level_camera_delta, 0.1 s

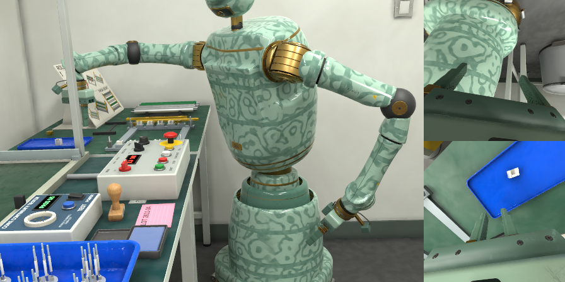R -487 331 1604, 0 100 0, -92 0 39, 28. L 316 680 1350, -50 77 39, -60 1 -80, 110. Base. Camera 1165, -1 25 97, 100 4 0

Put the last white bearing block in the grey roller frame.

R500500500500500500500 L500500500500500500500 B501500537
